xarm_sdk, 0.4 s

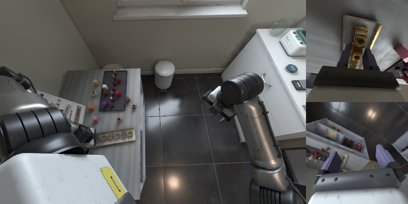R 493 18 382, 0 0 -100, 0 -100 0, 94. L -10 352 53, 0 0 -100, 52 85 0, 36. Base. Camera 198 45 857, 26 30 -92, 76 -65 0
right.set_servo_cartesian([492.5, 18.4, 382.4, 180.0, 0.0, 0.0])
right.set_gripper_position(850)
left.set_servo_cartesian([-9.6, 352.3, 52.8, 179.8, 0.1, 148.7])
left.set_gripper_position(322)
base.move(0.0, 0.0, 0.0)

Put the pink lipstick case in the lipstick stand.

left.set_servo_cartesian([22.3, 353.7, 99.1, 179.8, 0.1, 154.8])
base.move(0.1, -0.1, 0.0)
